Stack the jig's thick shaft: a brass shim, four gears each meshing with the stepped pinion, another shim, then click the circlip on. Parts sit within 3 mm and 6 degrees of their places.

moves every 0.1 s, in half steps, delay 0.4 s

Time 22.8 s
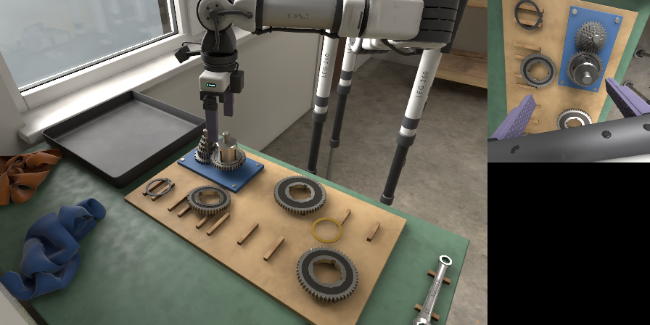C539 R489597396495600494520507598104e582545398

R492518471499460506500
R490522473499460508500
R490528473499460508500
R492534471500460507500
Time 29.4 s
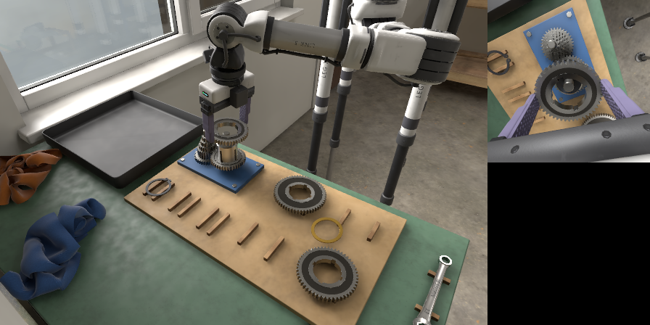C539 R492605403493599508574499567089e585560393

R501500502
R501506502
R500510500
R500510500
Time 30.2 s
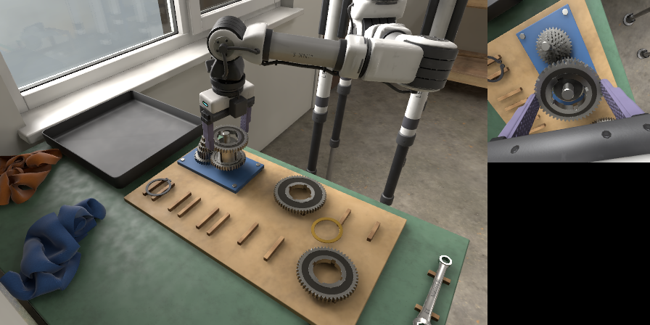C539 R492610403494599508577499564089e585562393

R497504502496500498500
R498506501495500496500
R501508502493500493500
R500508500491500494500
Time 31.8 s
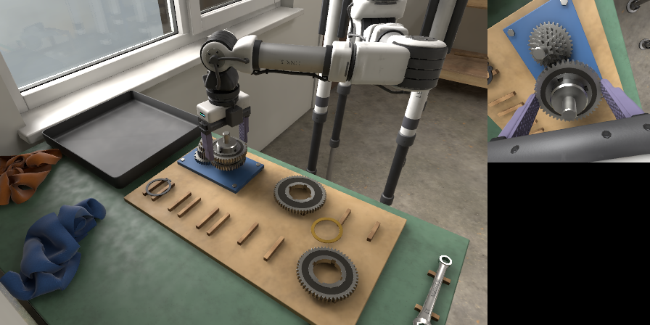C539 R491618404500600500577500564089e581563393

R500510500500500500514
R501504502500500500513
hold
hold
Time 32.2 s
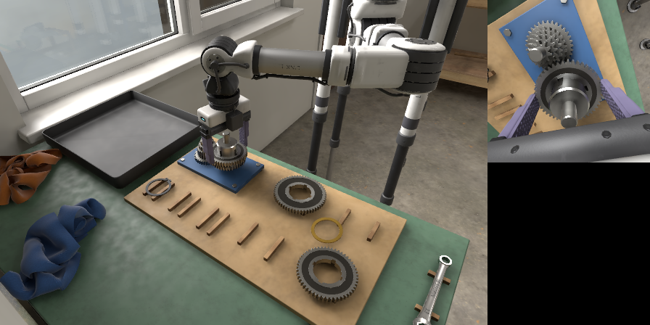C539 R491620404500600500577500564089e581564393

hold
hold
hold
hold
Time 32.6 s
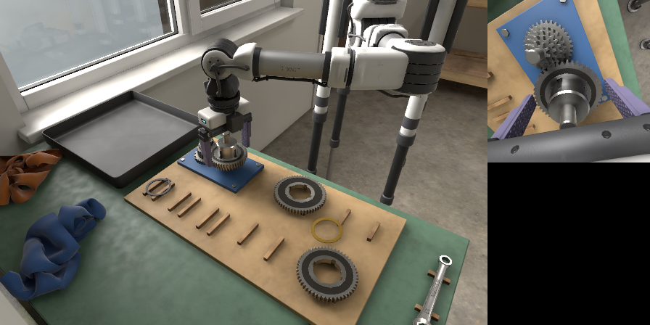C539 R491621404500600500577500564102e581564393

R511498480
R522496458500500500508
R538494429500498500500
R549494414
R560494401
R562492400500498500500
R562492400
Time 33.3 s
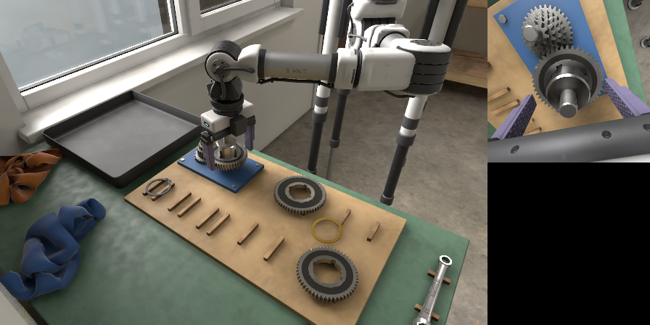C539 R494621399500600500577500564102e583564393

R560492401e540510501
R560494401e533508501
R560496401
R561498403499498498500
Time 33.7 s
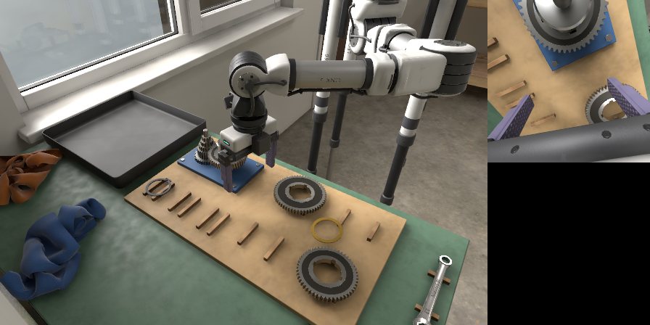C539 R506619379500600501576500565110e594565392

R562498405
R561502403
R559504400498498501500
R554510403
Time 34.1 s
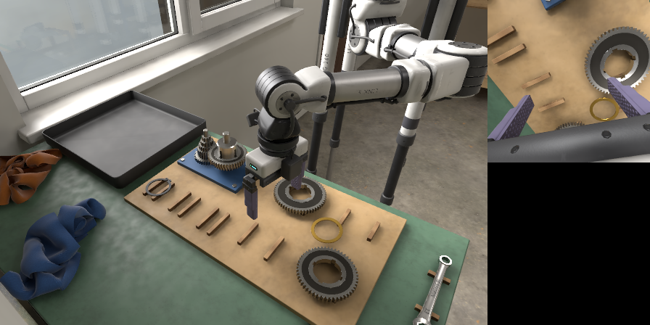C539 R518618359500600501576500565110e601566393

R548516415
R534524441
R520528466
R507520485499498498500
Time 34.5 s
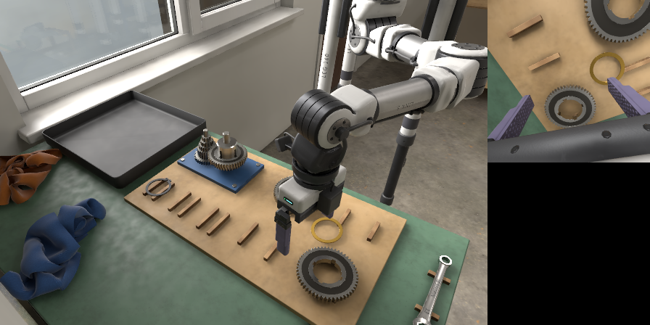C539 R530619339500600501575500566110e603567393

hold
hold
hold
hold
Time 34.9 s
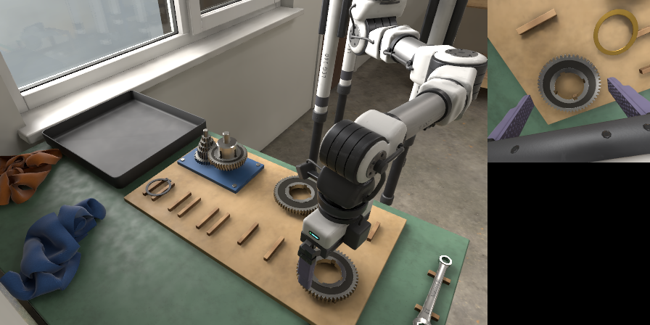C539 R537623329500600501575500567110e601569392

R501510502498502501500
R501522502
R501528502500502500500
R498526501
R498522501
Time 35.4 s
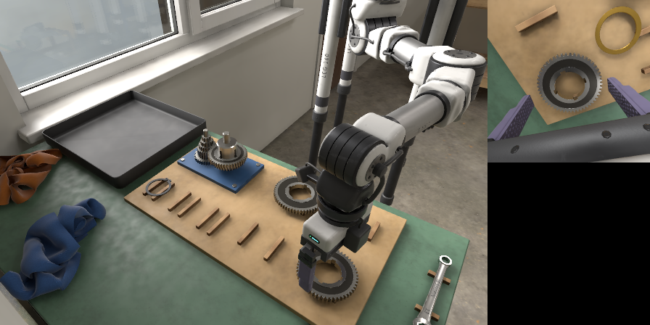C539 R537624328500600500574500567110e600570392

R500518500
R500510500
hold
hold
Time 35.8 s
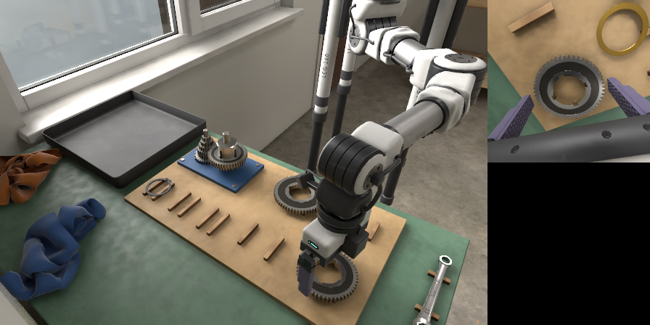C539 R537628329500600500575500566110e601572392

R500500500500500500475
hold
hold
hold
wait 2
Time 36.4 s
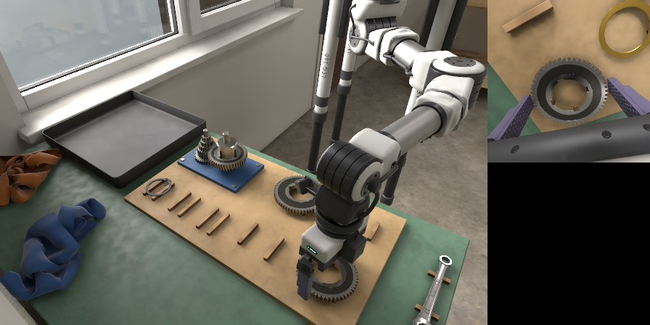C539 R537631329500600500575500566110e601573392

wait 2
R496480508
R491458519501502502500
R477438543
R466434566502500503500
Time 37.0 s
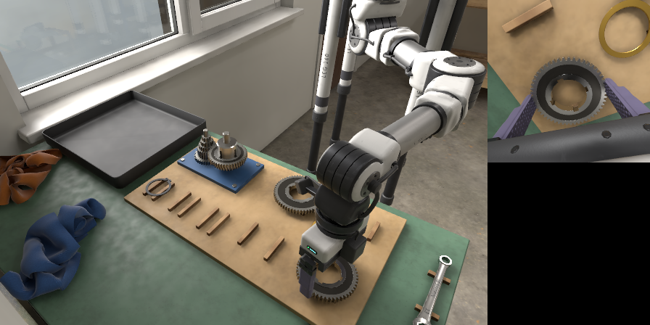C539 R537631329500600500575500566099e601573392

R452438581
R448444586504500502500
R444448594504502502500
R445452595504502502500
